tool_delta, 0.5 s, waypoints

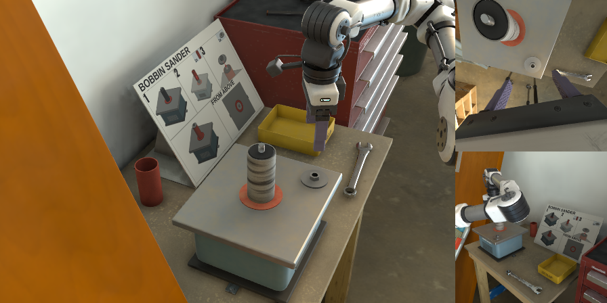R 155 597 835, -1 100 0, -3 0 100, 83. Base. Camera 877, -2 61 79, 100 3 0

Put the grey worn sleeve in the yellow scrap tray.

R577476469501499541500 B500500500
